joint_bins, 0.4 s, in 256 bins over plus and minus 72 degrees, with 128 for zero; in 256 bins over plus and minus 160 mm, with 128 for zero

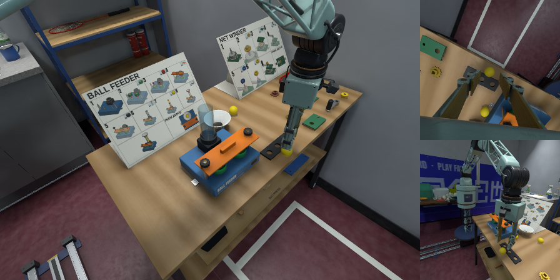R joints 2 69 57 0 55 69, 1056 -31 93, -1 1 -100, -94 -33 1, 60. Torso joints 255. Base. Camera 525 -275 626, 43 57 -70, 74 -67 -8

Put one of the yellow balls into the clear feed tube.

128 129 127 128 128 128 87 128 128 128 128
